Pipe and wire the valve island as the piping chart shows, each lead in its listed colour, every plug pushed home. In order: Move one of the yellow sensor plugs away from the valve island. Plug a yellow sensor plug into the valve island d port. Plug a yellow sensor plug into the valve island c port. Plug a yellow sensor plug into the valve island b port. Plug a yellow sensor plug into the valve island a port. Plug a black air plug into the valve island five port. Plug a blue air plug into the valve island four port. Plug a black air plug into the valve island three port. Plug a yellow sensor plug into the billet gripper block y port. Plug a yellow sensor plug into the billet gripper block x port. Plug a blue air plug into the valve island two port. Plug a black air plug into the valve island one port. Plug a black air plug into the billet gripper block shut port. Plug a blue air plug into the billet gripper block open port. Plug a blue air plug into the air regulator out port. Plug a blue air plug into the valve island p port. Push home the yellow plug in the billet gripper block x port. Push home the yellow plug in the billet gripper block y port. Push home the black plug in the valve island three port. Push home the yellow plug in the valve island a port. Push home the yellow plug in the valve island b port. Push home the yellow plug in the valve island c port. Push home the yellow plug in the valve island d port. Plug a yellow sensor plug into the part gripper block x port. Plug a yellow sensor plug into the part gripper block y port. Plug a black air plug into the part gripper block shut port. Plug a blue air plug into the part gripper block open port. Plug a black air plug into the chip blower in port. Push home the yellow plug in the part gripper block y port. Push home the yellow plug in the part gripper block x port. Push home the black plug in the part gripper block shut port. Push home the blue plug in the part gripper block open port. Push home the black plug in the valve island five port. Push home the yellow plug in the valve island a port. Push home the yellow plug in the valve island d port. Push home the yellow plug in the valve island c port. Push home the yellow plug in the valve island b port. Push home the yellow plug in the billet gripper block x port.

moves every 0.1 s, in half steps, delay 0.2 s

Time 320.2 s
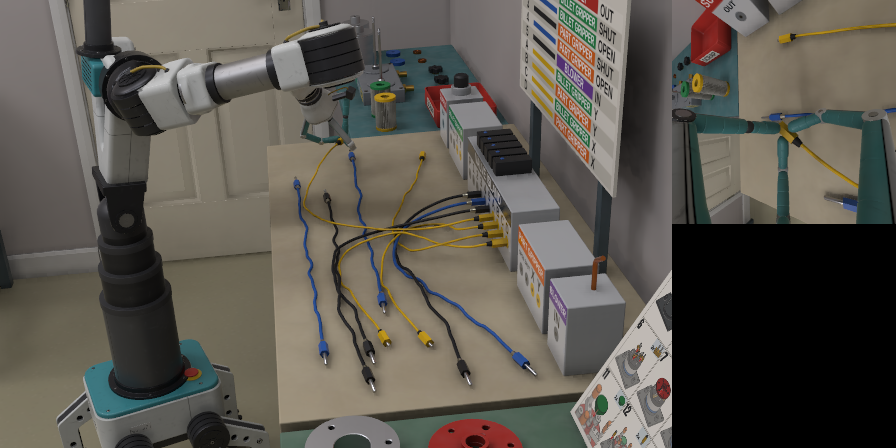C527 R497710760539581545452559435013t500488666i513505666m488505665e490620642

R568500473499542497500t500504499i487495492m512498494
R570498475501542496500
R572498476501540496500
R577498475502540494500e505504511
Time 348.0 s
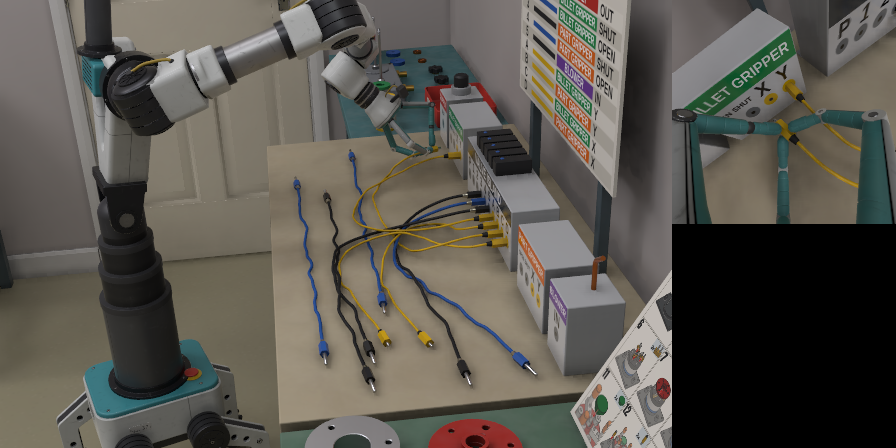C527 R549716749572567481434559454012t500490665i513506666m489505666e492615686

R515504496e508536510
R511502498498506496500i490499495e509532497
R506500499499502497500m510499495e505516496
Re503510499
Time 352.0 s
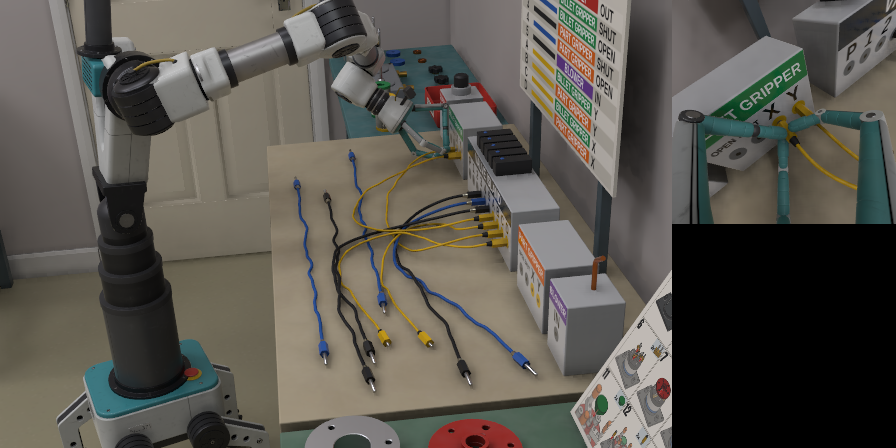C527 R560714748579554472439564454006t500498661i512506668m488506667e492621693

R515492503t500504501i472486480m527486480
Rt500502502i472486479
Rt500502502m528486478
hold
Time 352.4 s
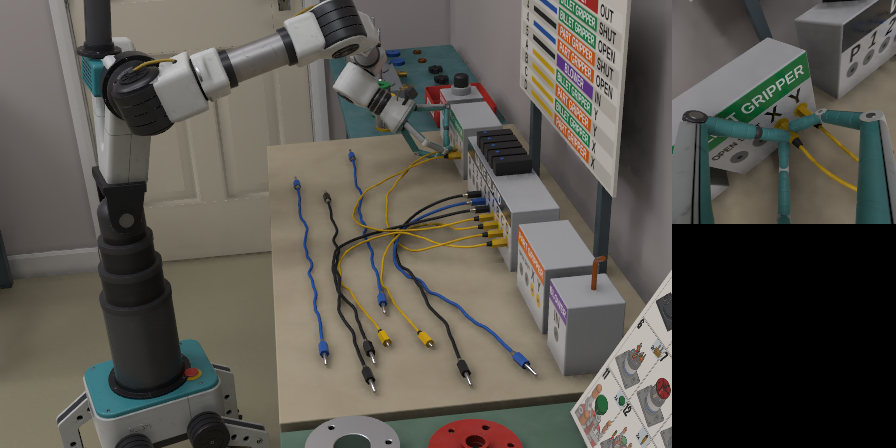C527 R561714748579554472440565454007t500502658i512507668m488507668e492621693

Rt500501503i472487478
hold
Rt500500504i471488478m528487479
hold
Rt500499505m528487478
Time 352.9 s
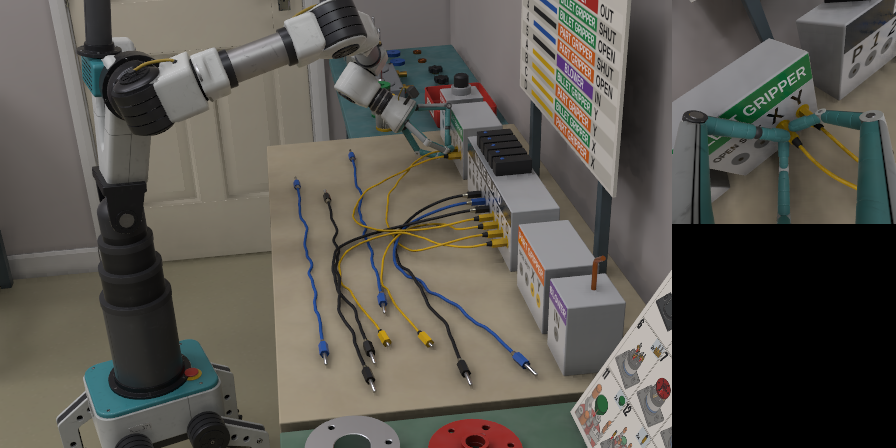C527 R562714748580554472440565454007t500502659i512506669m488507668e492621693

R506494502
R508494503
Rt500502502i471489477m529488477
R504496501
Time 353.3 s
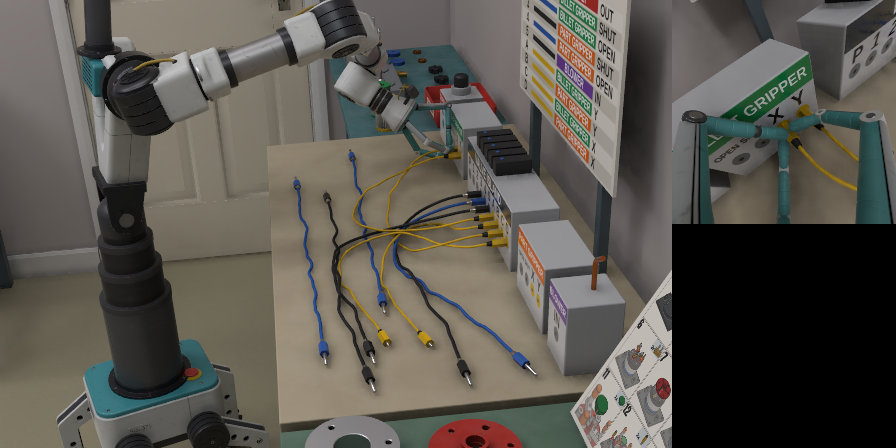C527 R562714748580554472440565454006t500500661i512507668m488507668e492621693

R500498500t500501503
R496500499
R491500499
Rt500500504i470489476m529488476
Ri470489475m530488475
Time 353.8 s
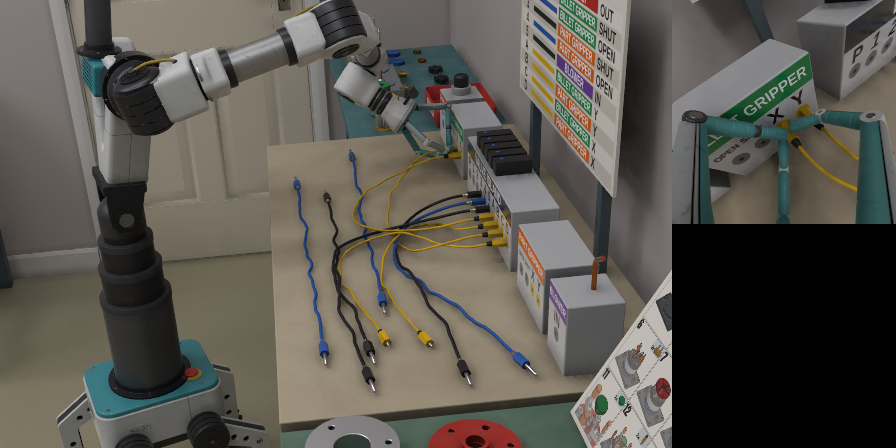C527 R562714748580553472440565454006t500500661i512507669m488506668e492621693

R491498499
hold
Rt500500504i470490475
R493498500
hold
Rt500501501i483495489m517494488
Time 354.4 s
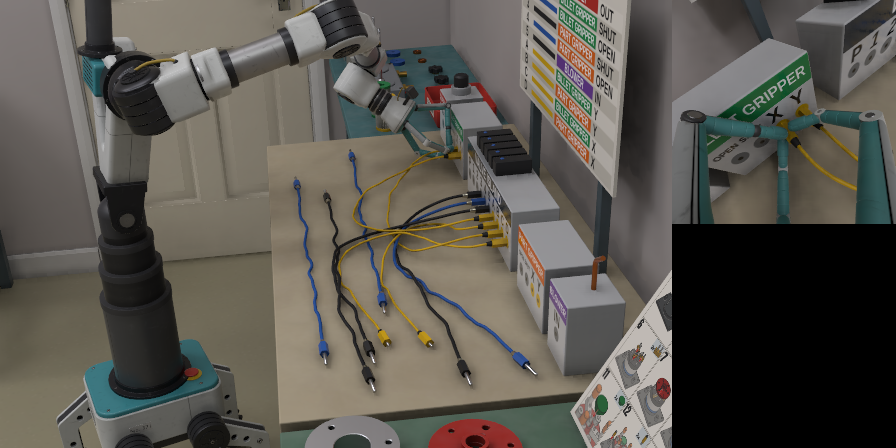C527 R561714748580553472440565454006t500499662i512506669m488505669e492621693

Rt500502498i500500501m501500500
Rt500501497i501501500m500501500
R492496502t500500498i502501500m499502500
R483490503t500498500i502502500m498502500
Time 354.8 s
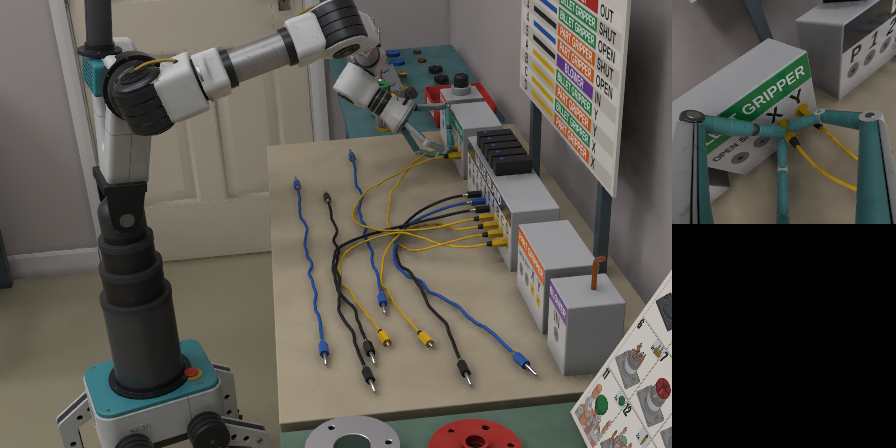C527 R561714748580553472440565454007t500496664i512505669m487505669e492621693

R468482508t500497500i503502500m497502500
R450466510t500492502i504503500m496503500
R433448510t500488503i505503499m495504499
R428440510t500488504i502502499m498502499e486454503
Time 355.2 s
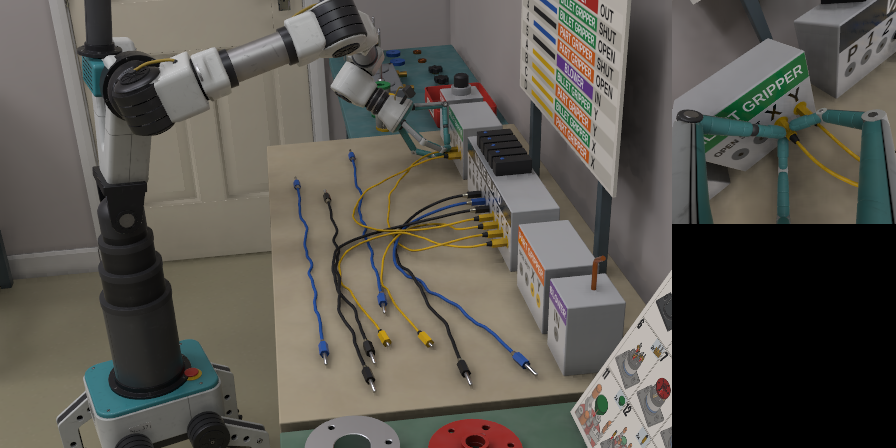C527 R559713748580554472440565454011t500495662i514507669m486507669e492620693

R436444505t500492503
R456460502
R476478501
R490490501
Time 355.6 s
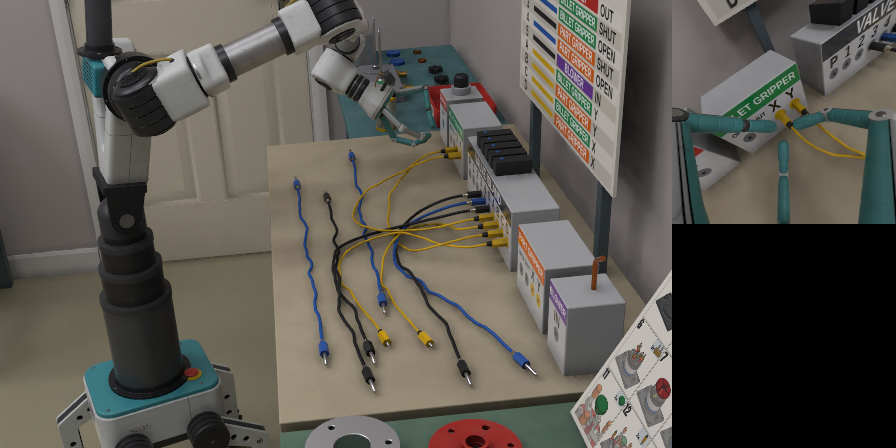C527 R548704750580553473440566454027t500482666i518510668m482510668e489613693

hold
Rt500499501
hold
hold
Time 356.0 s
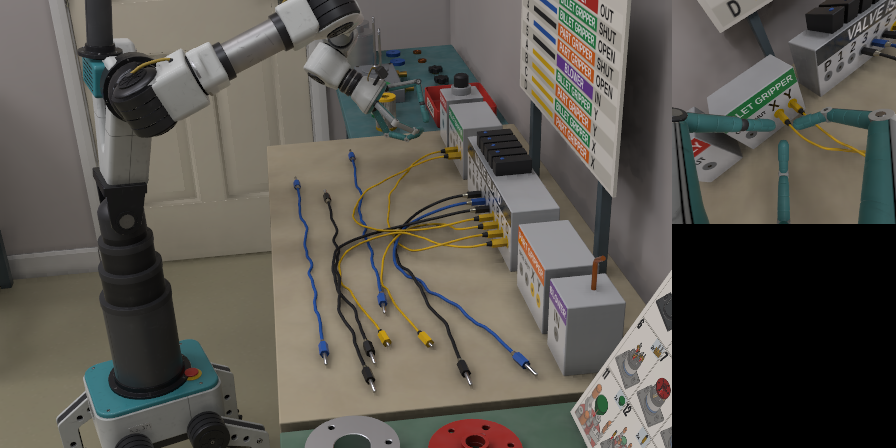C527 R545702750580554472440565454027t500481667i518510668m482510668e489611693

R496498488500504500500
R494498469502508501500
R488496439506516502500
R482496411509524504500
R479496385512532503500
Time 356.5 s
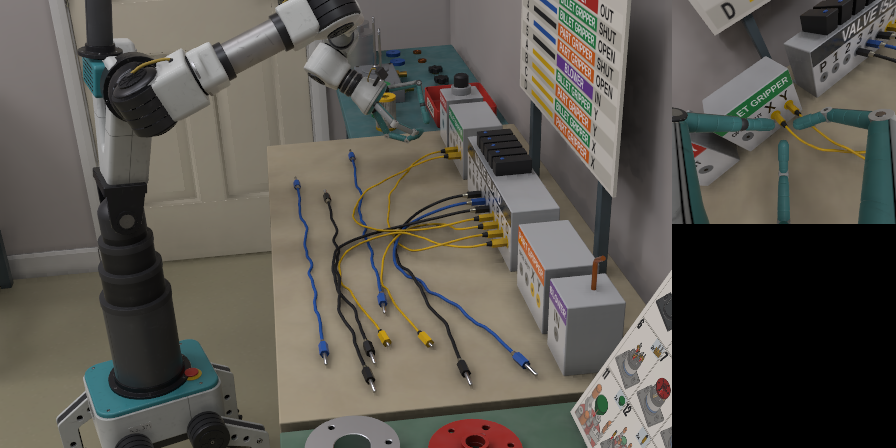C527 R545702747579554470438565456028t500480668i518510668m482510668e489611692

R475498368514536504500e509494407
R472500358514540504500e505492400
R470500355514540504500
R471500356514542504500
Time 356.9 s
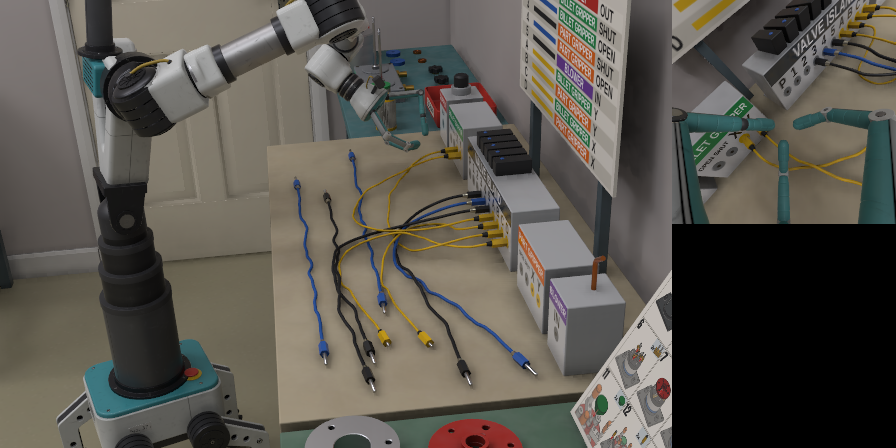C527 R541702726571558461430567473028t500480668i518510668m482510668e491610679

R473500357514542504500
R474498355515542503500
R473498354515540503500e474508370
R473496354514540500500
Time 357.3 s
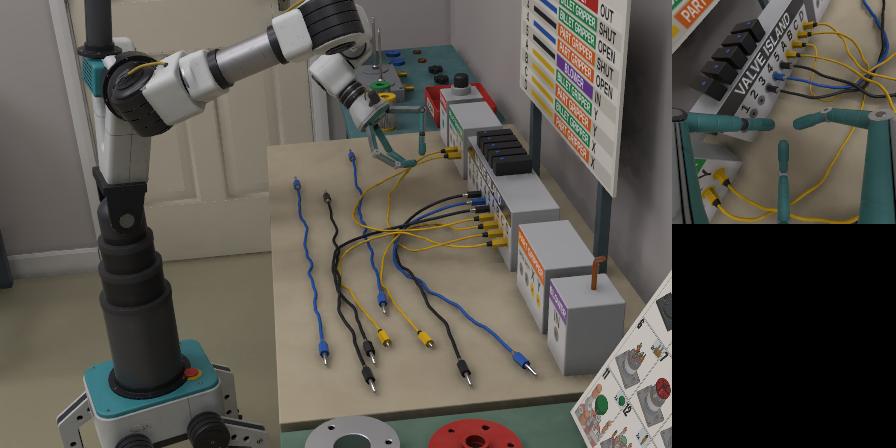C527 R536703699559564451425566497028t500480668i518510668m482510668e490610659

R473496354516542498500
R473496357516542498500
R474496355516542498500
R475498358514540497500
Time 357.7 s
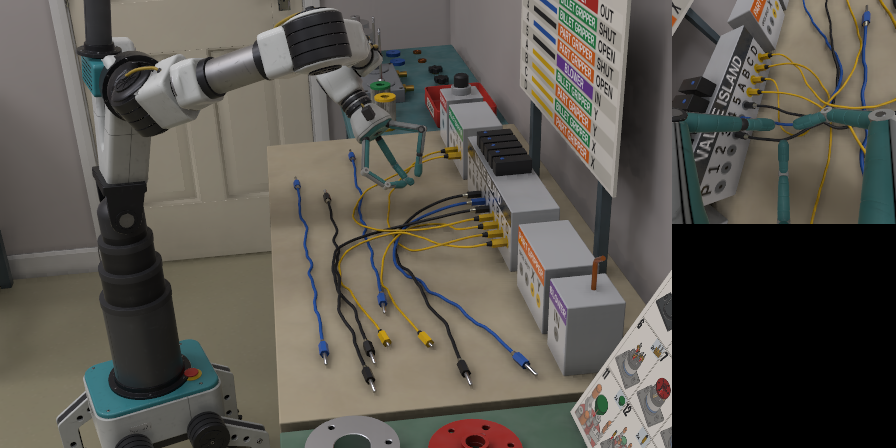C527 R530703672546570445427565522028t500480668i518510668m482510668e485611636

R474502360512540496500e423568364
R473504364512538496500e416580374
R474506367512538493500e410596382
R475510372512536493500e408596397
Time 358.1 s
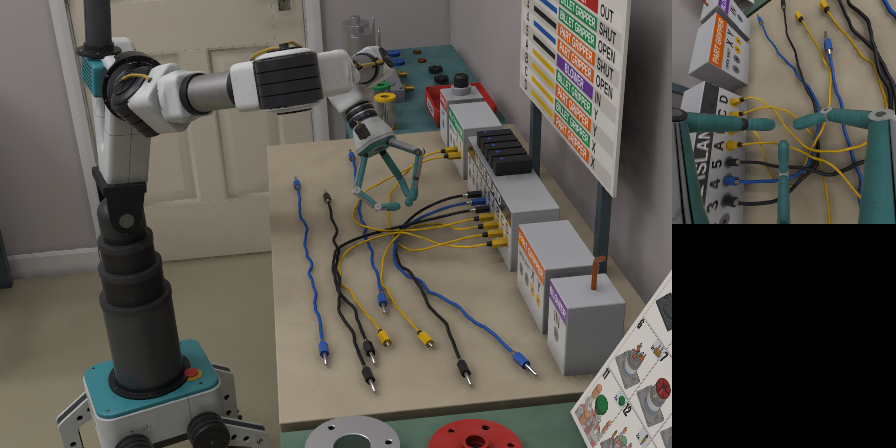C527 R525704647533575442436563544028t500480668i518510668m482510668e473619611

R476512373510536492500e405596412
R475514375508534491500
R477512376508534491500
R476512378508534491500e404574445
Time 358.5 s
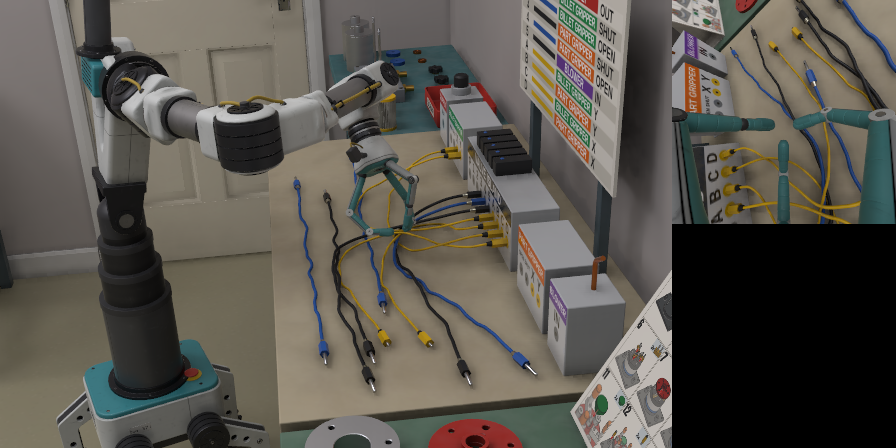C527 R521707624523578442450561562028t500480668i518510668m482510668e457636592

R475512380508534491500e408562458
R476512388507532493500
R481510403507528493500
R486506428506520494500
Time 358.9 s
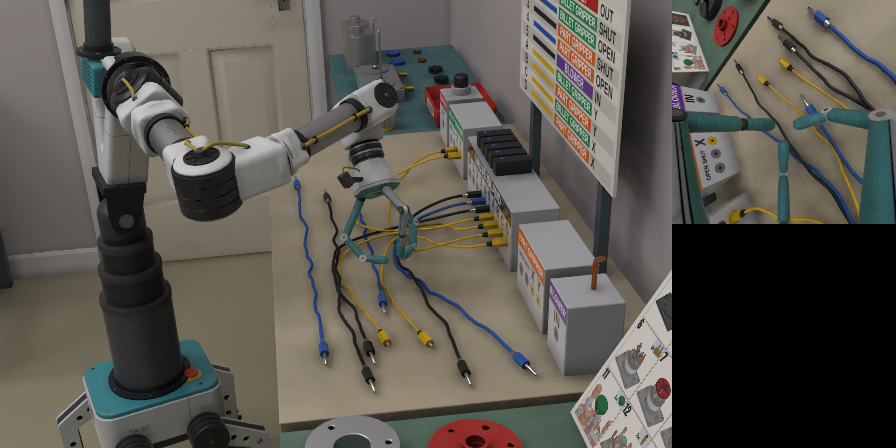C527 R516710602515581443467559574028t500480668i518510668m482510668e440649582

R489502452503514495500e466510489
R492500476
hold
hold
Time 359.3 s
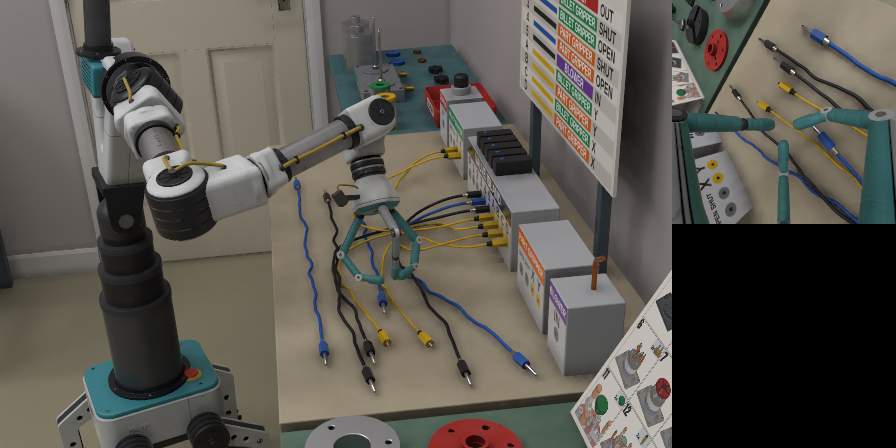C527 R513712589511583445478556580028t500480668i518510668m482510668e430655579

R497496501
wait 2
Rt500504504i498500504m502500504
Rt500523516i493498519m506497519
Rt500548521i489498535m509495535
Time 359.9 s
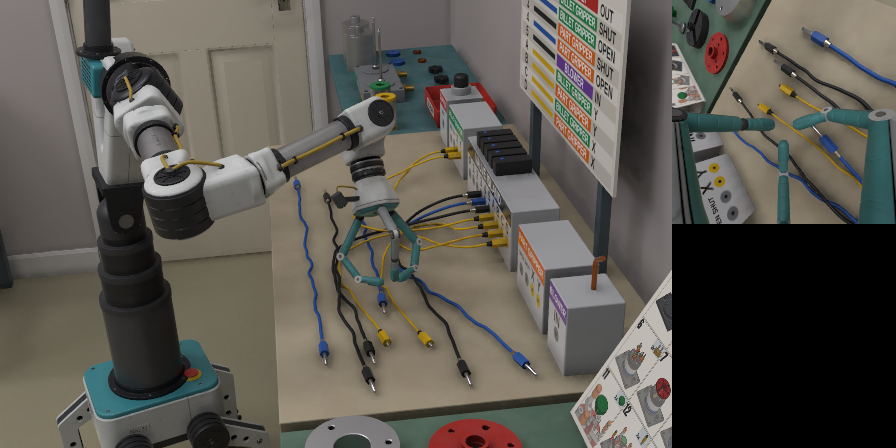C527 R513712588511582444479557580027t500480668i518510668m482510668e429655579

Rt500568512i481496536m515490536
Rt500574489i482496523m515490523
Rt500550484i487496507m511493508
Ri493497500m507496500
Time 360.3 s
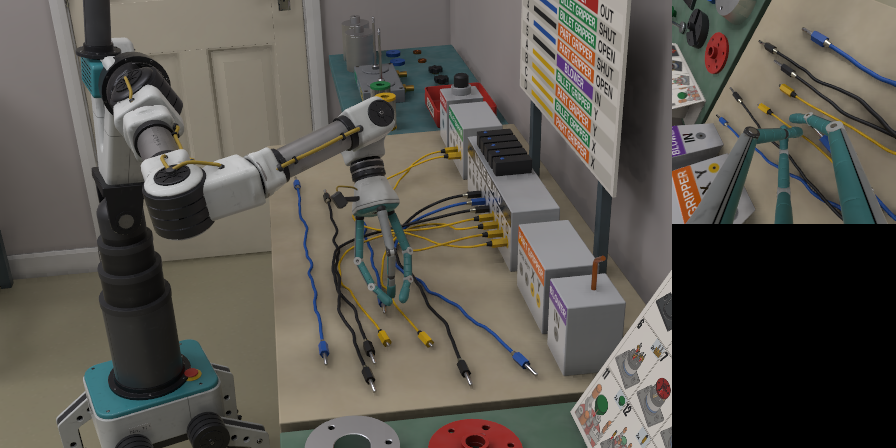C527 R513712588511582444479557580029t500539691i507510709m490505709e429655579

Rt500503499i501500500m498503500
Rt500479514i498495490m503501490
Rt500454522i505496467m497505468
Rt500441520i511499443m493507444
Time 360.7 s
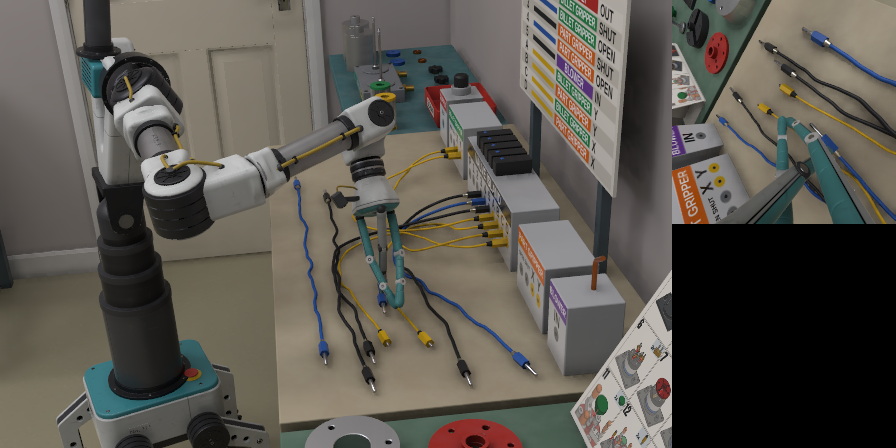C527 R513712588511582444479557580045t500574677i500509712m497498712e429655579

Rt500450510i515502445m486512447
Rt500472503i512502466m486512469
Rt500479505m497507485
Rt500491501i502501497m498503497
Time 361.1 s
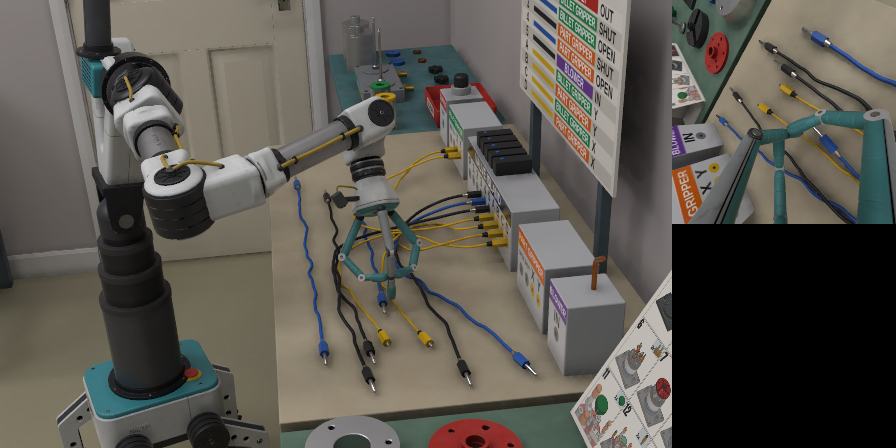C527 R513712588511582444479557580013t500515698i511506653m489503654e429655579

Rm499501499
R497500501i500500499
R499506502
R499516502
